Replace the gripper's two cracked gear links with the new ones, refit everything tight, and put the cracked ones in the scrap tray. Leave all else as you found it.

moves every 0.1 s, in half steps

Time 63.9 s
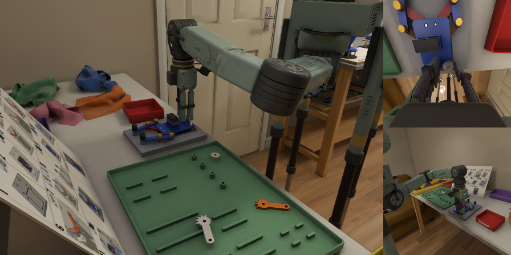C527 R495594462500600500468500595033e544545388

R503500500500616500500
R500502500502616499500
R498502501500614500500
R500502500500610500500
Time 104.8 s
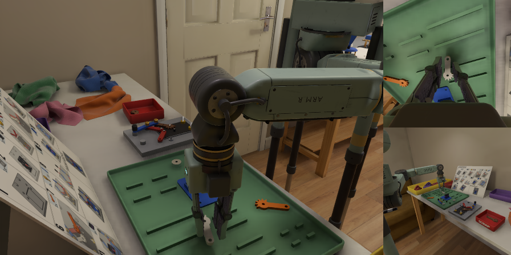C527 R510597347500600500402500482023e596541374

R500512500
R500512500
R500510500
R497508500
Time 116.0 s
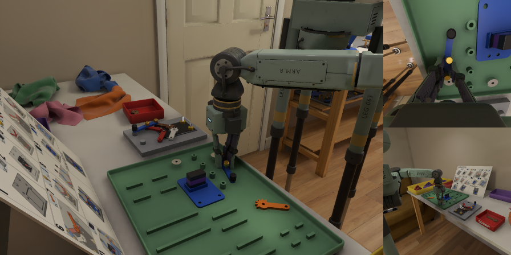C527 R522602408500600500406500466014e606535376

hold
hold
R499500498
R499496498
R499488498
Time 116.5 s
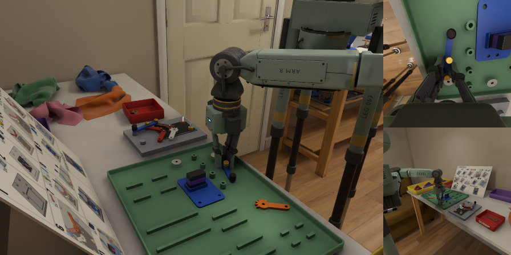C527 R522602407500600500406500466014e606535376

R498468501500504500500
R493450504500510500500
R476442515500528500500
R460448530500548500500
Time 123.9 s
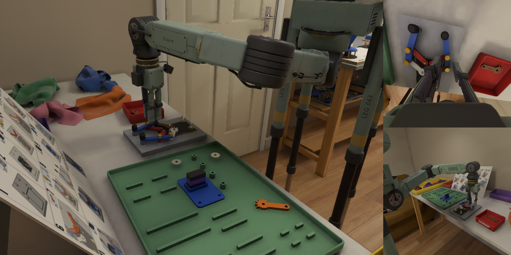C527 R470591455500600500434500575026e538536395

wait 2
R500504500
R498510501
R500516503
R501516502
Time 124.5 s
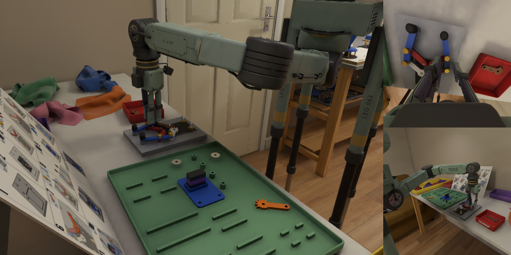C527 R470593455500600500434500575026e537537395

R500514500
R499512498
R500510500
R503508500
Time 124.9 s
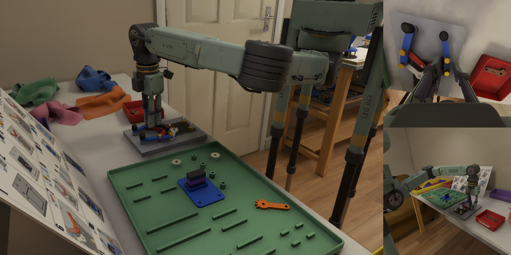C527 R470596455500600500434500575026e537538395

hold
R500502500
hold
R500500500500500500486
hold
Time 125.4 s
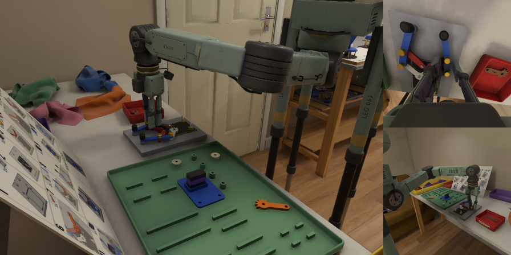C527 R471597455500600500434500575025e537538395

hold
R498500501
hold
R500500500500500500497
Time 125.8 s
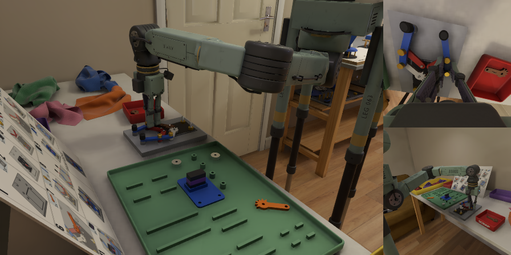C527 R470597455500600500434500575014e537538395

hold
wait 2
R500498500
R500494500
R500488500
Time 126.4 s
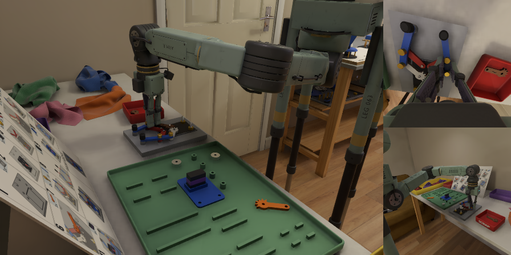C527 R471596455500600500434500575014e537538395

R500484500
R499480498
R499480498
R500484500
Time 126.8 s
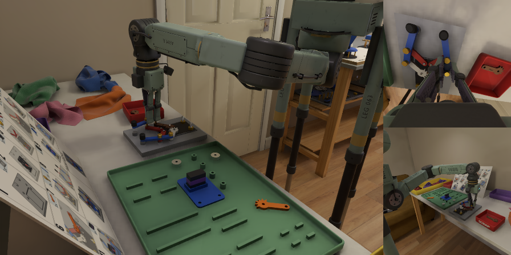C527 R470592455500600500434500575014e538536395

R500490500
hold
R500498500
hold
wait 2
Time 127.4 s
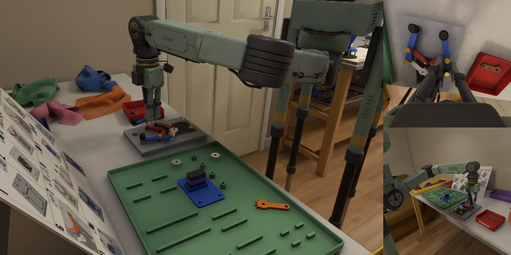C527 R471591455500600500434500575014e538536395

R505494496500496500500
R511486491500492500500
R526474475500478500500
R541468456500462500500
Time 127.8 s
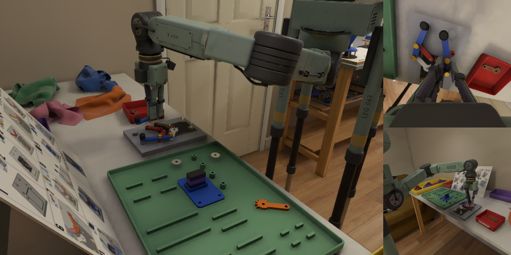C527 R474587452500600500426500567014e541534393

R561476436500448500500
R576490426500438500500
R582496423500432500500
R586498422500428500500
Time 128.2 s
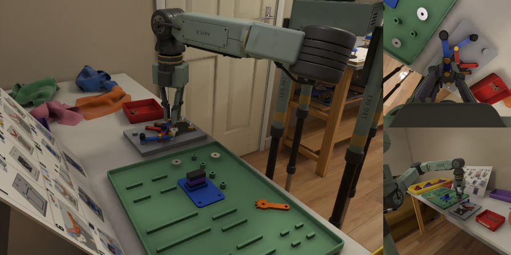C527 R490585436499600500404499528014e559530384

R583498425499428498500
R580500427500430497500
R579502426502430499500
R579506426502430499500
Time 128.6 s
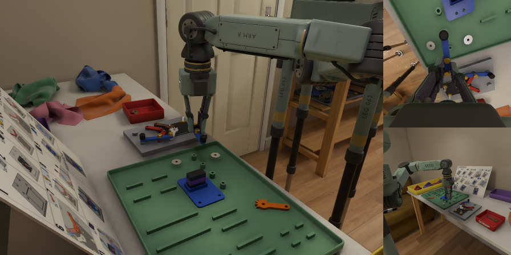C527 R507585421499600500403499477014e583527378

R574516427500432497500
R568530429499436498500
R555546441499448498500
R541556459499462498500
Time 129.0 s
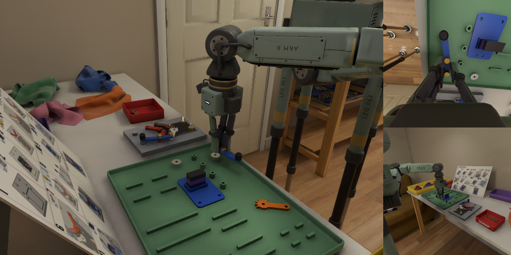C527 R520592408500600500420500440014e604528378

R524556476500478500500
R512548489500490500500
R504532499
R501518502499500498512
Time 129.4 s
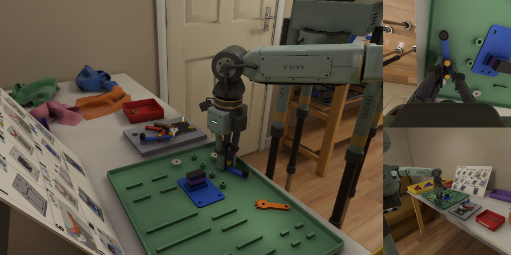C527 R522601406500600500425500434014e607532377

R500506500
hold
hold
hold
hold
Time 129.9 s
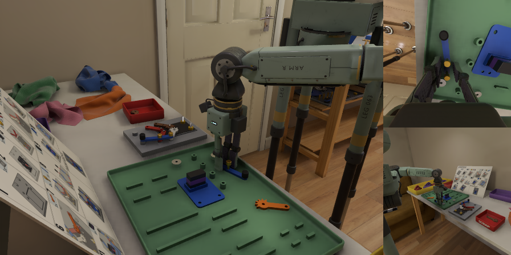C527 R522602406500600500425500434026e607532377

R502494499
R503484500
R503466500
R500450503
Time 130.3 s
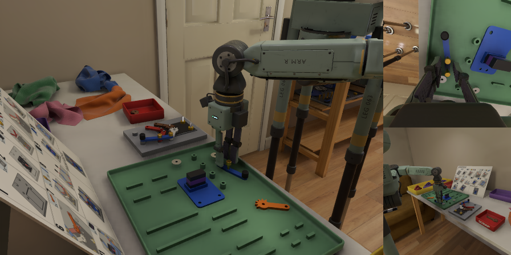C527 R522597406500600500425500434026e608530378

R491450514500496500500
R477458528500492500491
R459474547500488500500e440504492
R442486564500482500500e414510490
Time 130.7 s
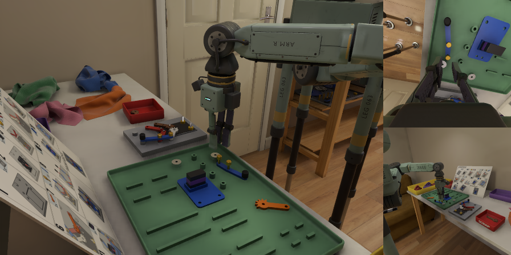C527 R516589413500600499429499429018e602526378

R433496575502478499500
R429496580500478500500
R428496582500478500500e389506510
R428498584501478502500e387518514
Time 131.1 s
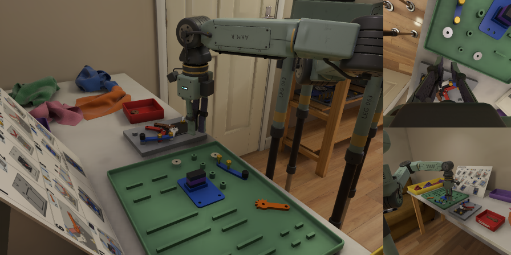C527 R502588429501600500442500419017e580526379

R426502583501476502500e392504525
R428504579500476503500e401488536
R431506576500478500500
R432508578501478502500e405512540
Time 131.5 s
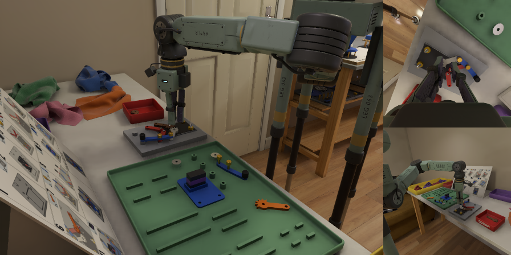C527 R487589446501600500456500410017e558525386

R436514569500480503500e413532537
R442518559500484503500e425530536
R461522537500488500500
R479522521
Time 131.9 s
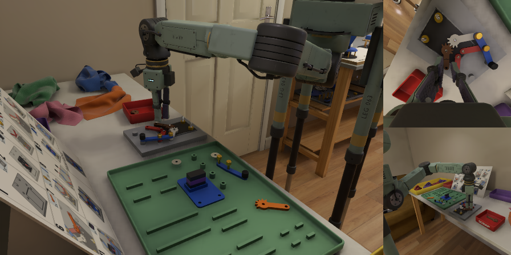C527 R477593457501600500466500406017e542530394

R491516508501498502500
R498508501
hold
hold
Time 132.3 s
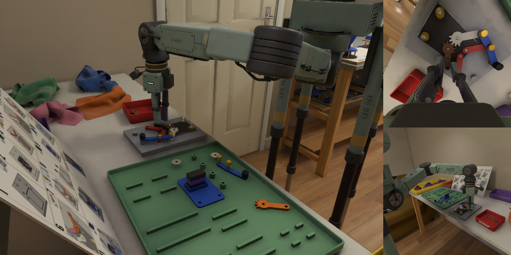C527 R476595457500600500466500406017e541531394

hold
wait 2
R500504500
R500510500
R500512500
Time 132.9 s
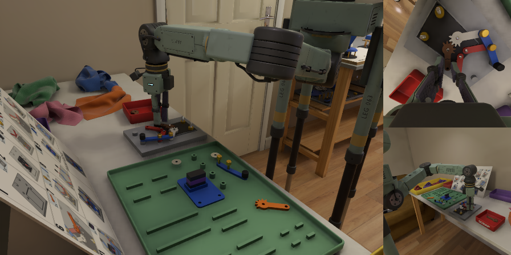C527 R476596457500600500466500406017e541532394

R500512500
R502510499
R502508499
R502504499
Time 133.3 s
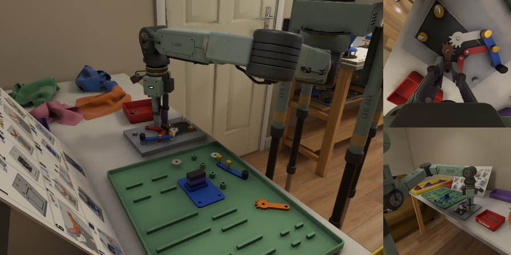C527 R477598457500600500466500406017e541533394

hold
R500500500500500500491
hold
hold
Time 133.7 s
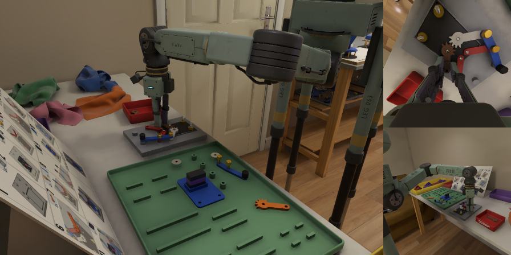C527 R477598457500600500466500406014e541533394

hold
hold
hold
hold
hold
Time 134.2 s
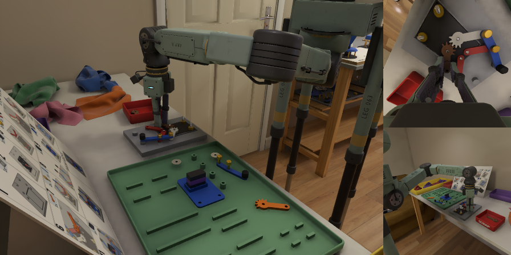C527 R477598457500600500466500406013e541533394

R501496502
R501492502
R502486499
R502484499
